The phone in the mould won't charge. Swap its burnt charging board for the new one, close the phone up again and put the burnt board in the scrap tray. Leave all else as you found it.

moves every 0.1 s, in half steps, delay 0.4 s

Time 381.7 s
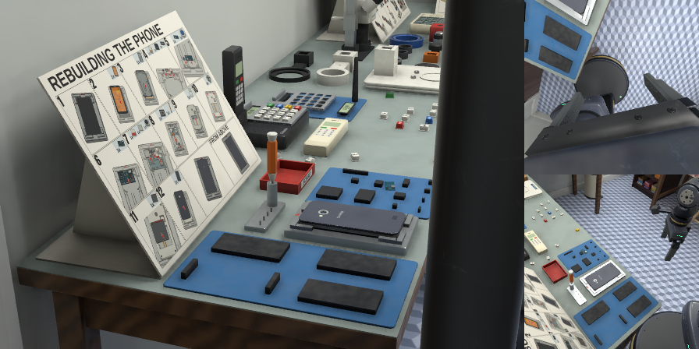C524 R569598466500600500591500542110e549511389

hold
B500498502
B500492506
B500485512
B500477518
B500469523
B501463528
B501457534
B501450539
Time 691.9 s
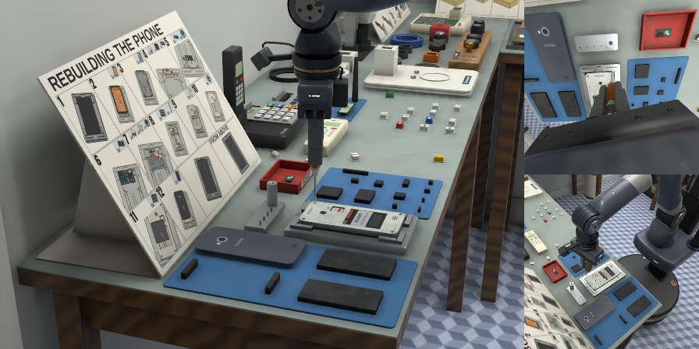C524 R520618523500600500502500600014e592524496

R502498502500390500500
R502498502500388500500
R502500500500388500500
R502500500500388500500
R502498500500390500500
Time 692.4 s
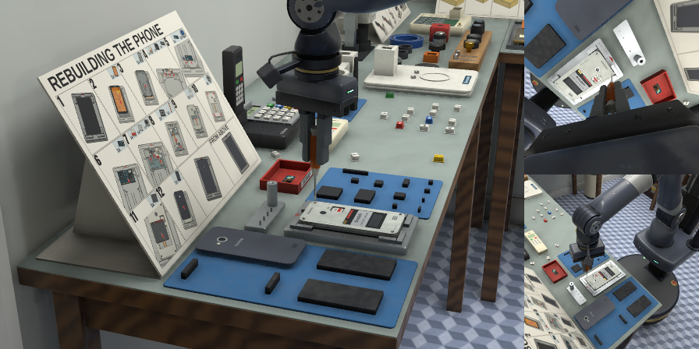C524 R520618523500600500415500553014e592524496

R502498500500390500500
R502500500500396500500
R502504502500434500500
R502508502500484500500
R500506500498542502500
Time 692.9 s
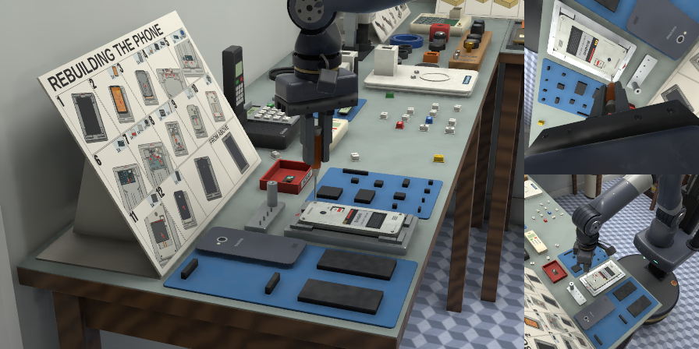C524 R520618523500600500412500453014e592524496

R500504500500588500500
R502504500500610500500
R502504498500612500500
R502504498498614500500
R500504498498614500500
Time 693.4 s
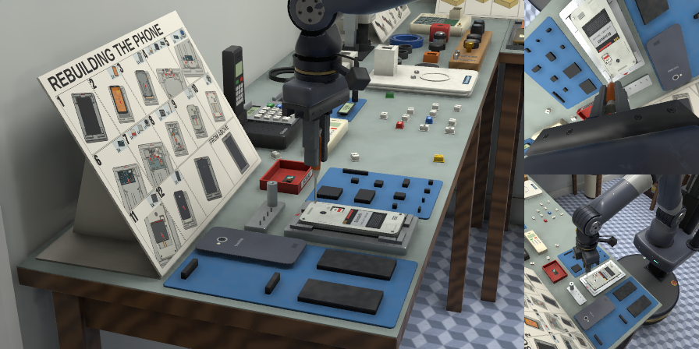C524 R520618523500600500434500425014e592524496

R500504500500612500500
R502504500500612500500
R502504500500614502500
R500504502498614500500
R500504502498614500500
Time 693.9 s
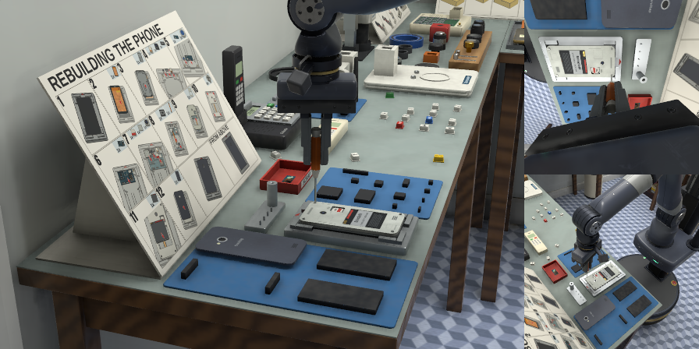C524 R520618523500600500402500518014e591524496

R500504500500612500500
R502504500500612500500
R502504502500614500500
R502504502500614500500
R502504502500614500500
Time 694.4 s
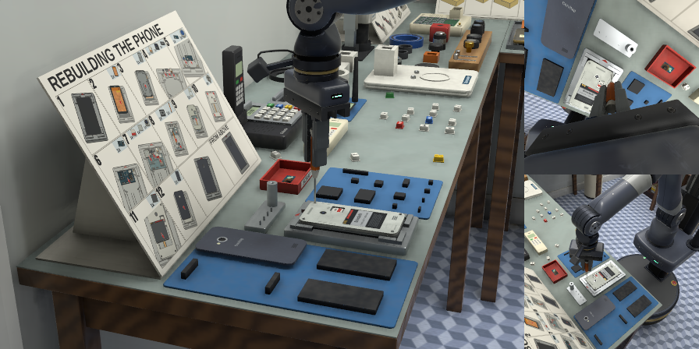C524 R520618523500600500466500594014e591524496

R502504502500614500500
R502504502500614500500
R502504500500612500500
R502504500500614500500
R502504500500614500500
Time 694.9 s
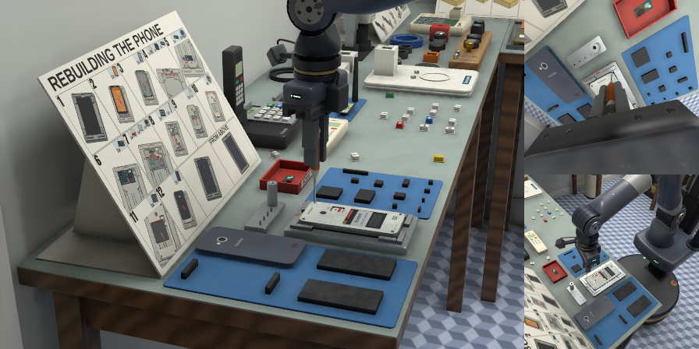C524 R519618523500600500564500577014e591524496

R502506500500614500500
R502506500500614500500
R502506500500614500500
R504506499500614500500
R504504501500612500500
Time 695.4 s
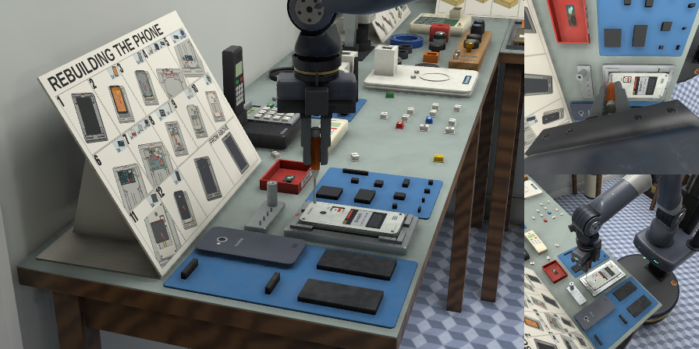C524 R519618523500600500599500483014e591524496

R502504500500614500500
R502504500500606500500
R502504500500566500500
R502504500500526500500
hold
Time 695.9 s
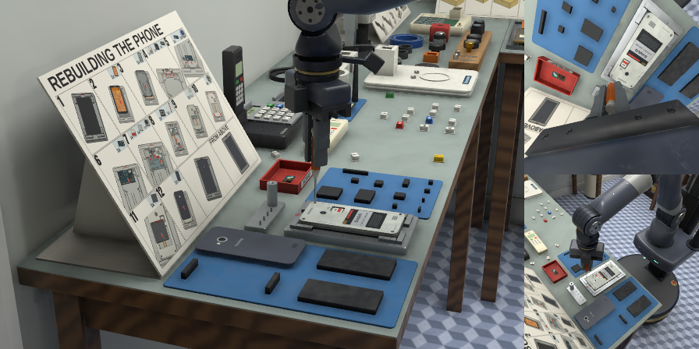C524 R520618523500600500535500406014e592524496

hold
R502500502
R502494502500494500500
R502494502500456500500
R502496500500414500500
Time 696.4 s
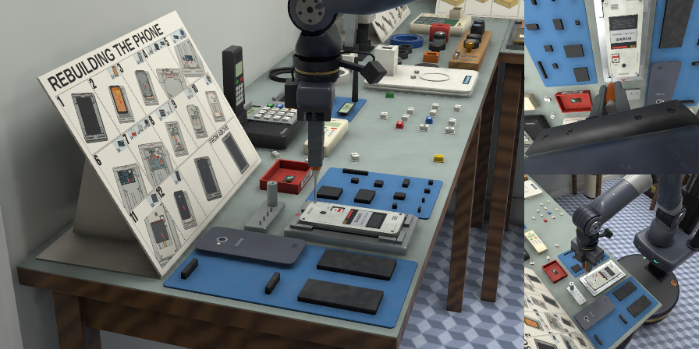C524 R520618523500600500485500401014e592524496

R500498500500394500500
R500498500500388500500
R502500500500388500500
R502500500500390500500
R502498500500388500500
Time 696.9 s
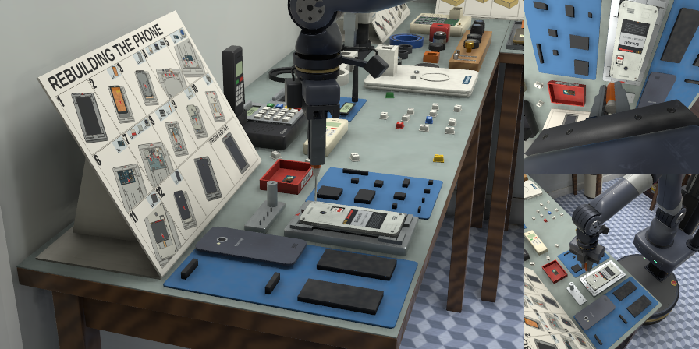C524 R520618523500600500518500402014e592524496

R500498500500388500500
R500498500500390500500
R502500500500390500500
R502498500500390500500
R502498500500390500500
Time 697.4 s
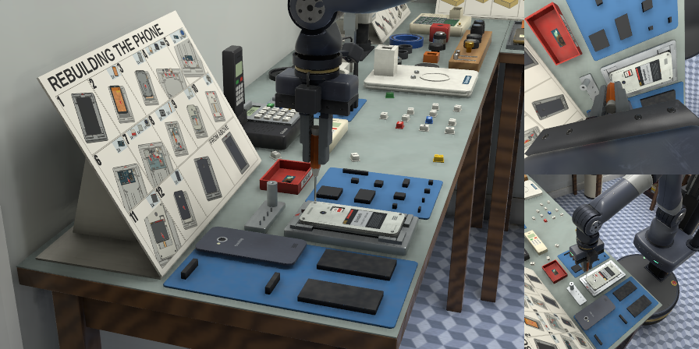C524 R520618523500600500594500467014e592524496

R502498500500390500500
R502500500500390500500
R502498500500388500500
R500498500500388500500
R500498500502388500500
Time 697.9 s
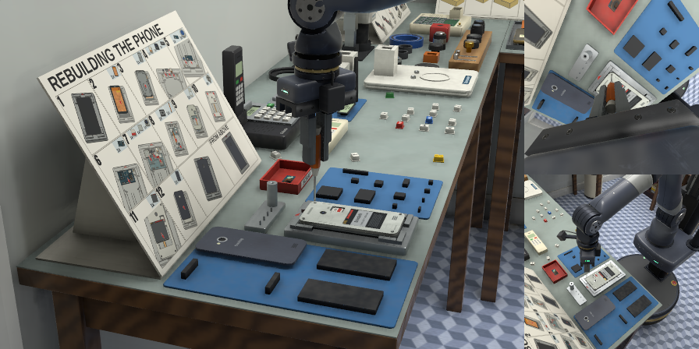C524 R520618523500600500576500565014e592524496

R502500500502388500500
R502498500500388500500
R502498502500390500500
R502498502500390500500
R502498500500390500500
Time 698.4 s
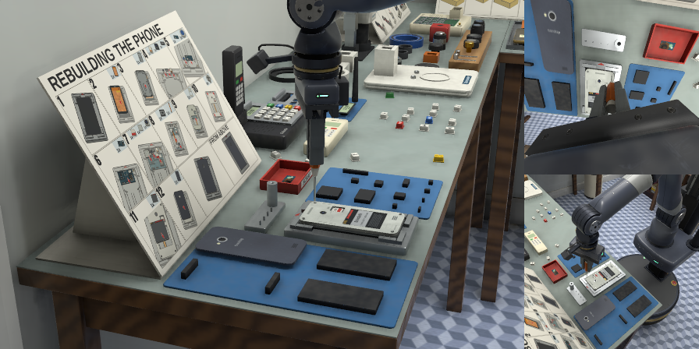C524 R519618523500600500482500598014e592524496

R502498500500388500500
R502500500500388500500
R502500500500390500500
R502498500500388502500
R502498502500388502500
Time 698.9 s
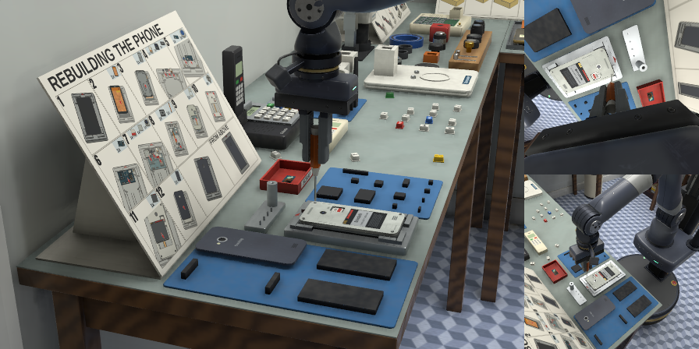C524 R520618523500600500406500534014e592524496

R502498502500398500500
R502504500500436500500
R502510500500484500500
R502508500500542500500
R502504500500588500500
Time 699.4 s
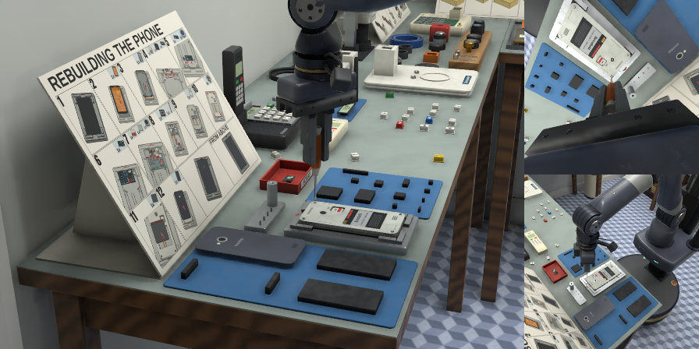C524 R520618523500600500424500435014e592524496

R502504500500608500500
R502504500500614500500
R502504500500614500500
R502504500498612500500
R500504500498614500500
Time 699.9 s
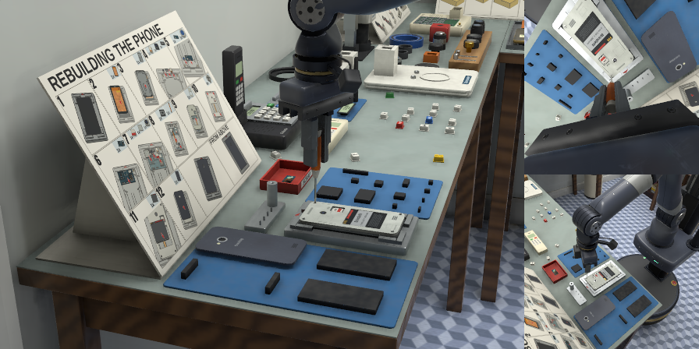C524 R520618523500600500421500438014e592524496

R500504500500614500500
R502504500500614500500
R502504500498614500500
R502504502498614500500
R502504502500612500500
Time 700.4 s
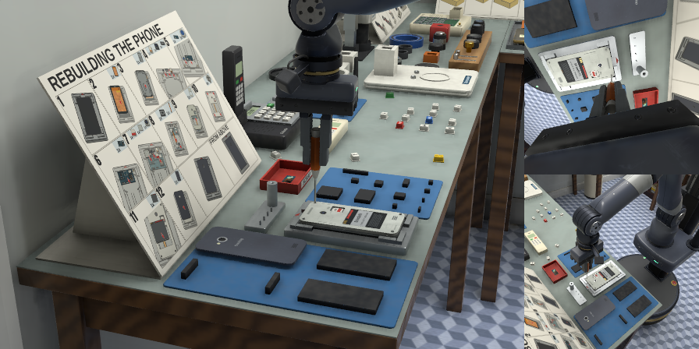C524 R520618523499600500407499537014e592524496

R502504502500614500500
R502504500500614500500
R502504500498612500500
R502504500498612500500
R502504502498614500500
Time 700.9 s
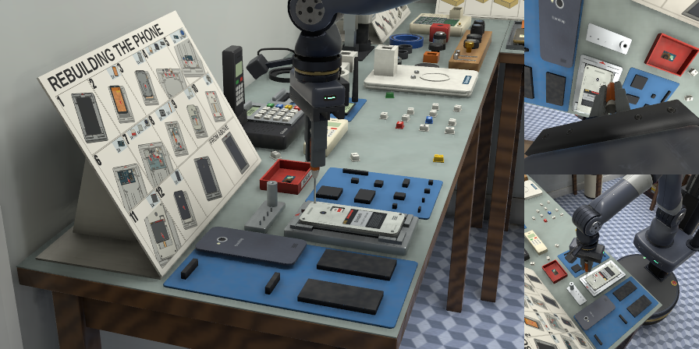C524 R520618523499600500486500599014e592524496

R502504500500614500500
R502504500500614500500
R502504500498616500500
R502504500498614500500
R502504500500612500500
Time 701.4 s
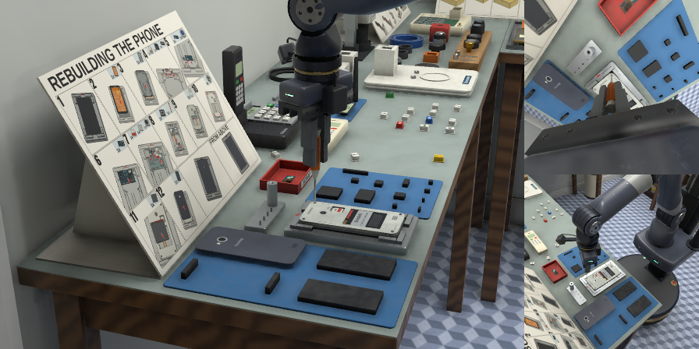C524 R520619523500600500578500562014e591524496

R502504500500612500500
R502504500498614500500
R502506500498614500500
R502506498500614500500
R502504498500614500500
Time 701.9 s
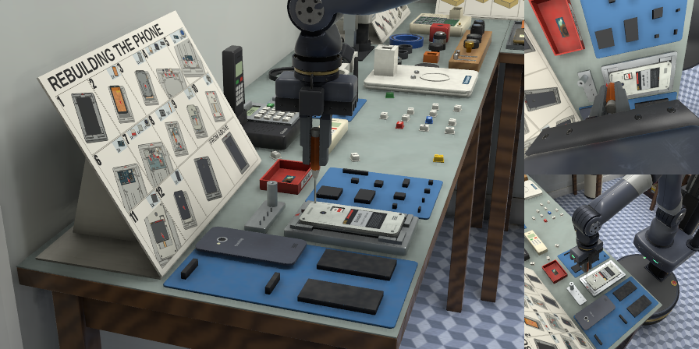C524 R519619523500600500593500463014e591524496

R502504500500606500500
R502504500500568500500
hold
hold
hold
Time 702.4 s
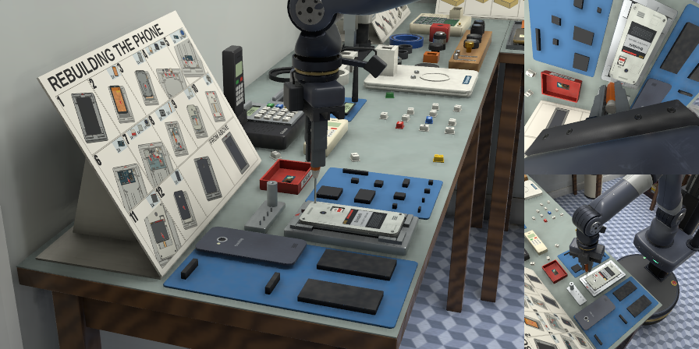C524 R519619523500600500514500401014e591524496

R502500500
R502494500498494500500
R502494500498456500500
R502496502500414500500
R502498502500392500500
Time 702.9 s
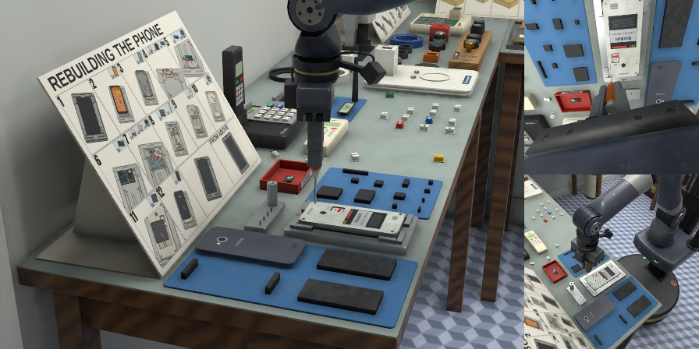C524 R519619523500600500485500401014e591524496

R500498500500390500500
R500498500500390500500
R502498500500390500500
R502498500500390500500
R502498500500388500500
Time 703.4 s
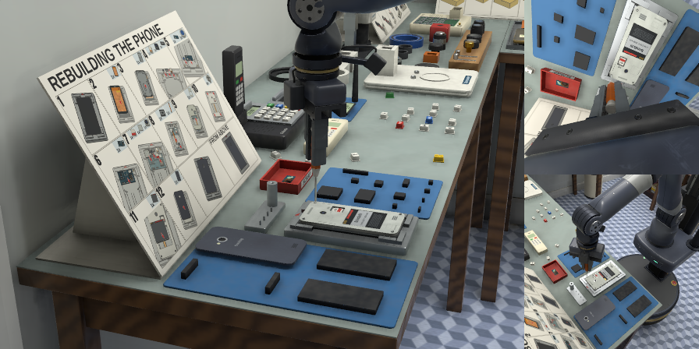C524 R520618523500600500539500408014e592524496

R502500500500388500500
R502500502500388500500
R502498502500390500500
R502498502500390500500
R502500500500390500500
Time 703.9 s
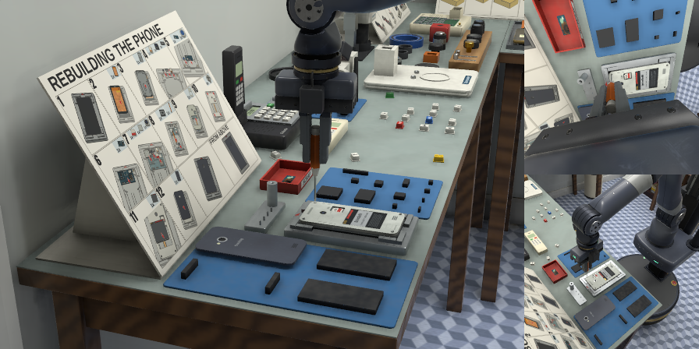C524 R519618523500600500599500487014e592524496

R502500500500390500500
R502500500500388500500
R502498502500388500500
R502498502500390500500
R502498500500390500500
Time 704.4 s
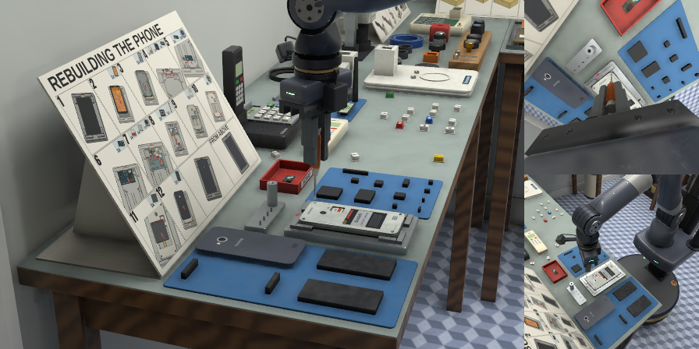C524 R520618523500600500561500579014e592524496

R500500500500388500500
R500500502500388500500
R502498502500388500500
R502498500500388500500
R502500500500388500500
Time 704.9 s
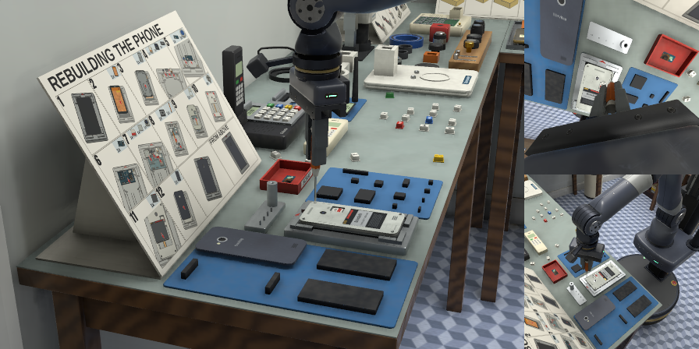C524 R520618523500600500462500593014e592524496

R500500500500390500500
R502498500500390502500
R502498500500390502500
R502498502500390500500
R500500500500396500500
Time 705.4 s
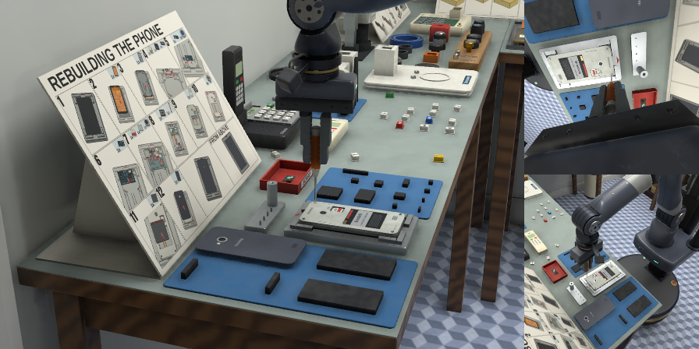C524 R520618523500600500401500513014e591524496

R502504500500434500500
R504510499500486500500
R504508499500544500500
R502506500500588500500
R502508500500608500500
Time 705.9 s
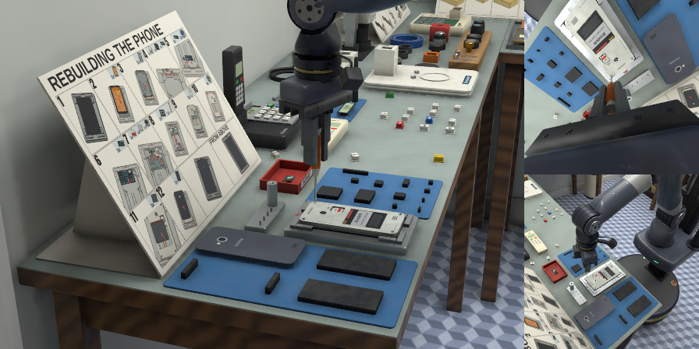C524 R519618523500600500437500422014e592524496

R502508500498614500500
R502506500498614500500
R502506500498612500500
R502506500500612500500
R502506500500614500500
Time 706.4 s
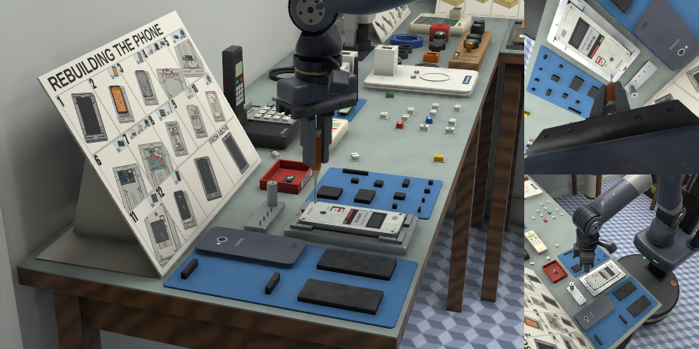C524 R520619523499600500410500456014e592524496

R502506500498614500500
R502506500498614500500
R500506500500612500500
R500506500500614498500
R500506500500616500500
